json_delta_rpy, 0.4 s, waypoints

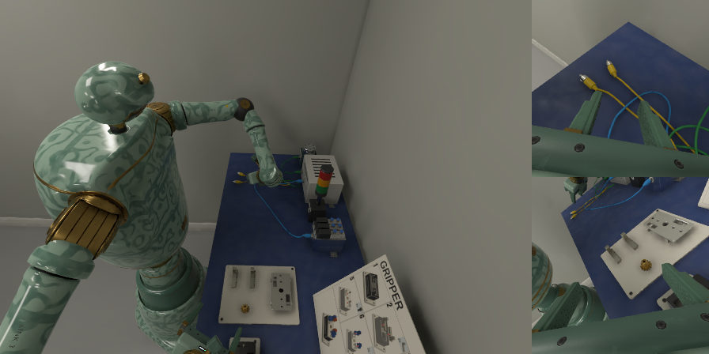R 318 -323 126, 24 83 -50, 88 -40 -24, 110. L 391 312 80, -33 70 -63, 90 44 1, 50. Base. Camera 418 -552 835, 2 75 -66, 100 0 3

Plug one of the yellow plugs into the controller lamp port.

{"right": {"position": {"x": 0.0, "y": 0.1, "z": 0.1}}, "left": {"position": {"x": -40.9, "y": 59.9, "z": -0.6}, "rotation": {"roll": -0.1, "pitch": -0.1, "yaw": 25.9}}}
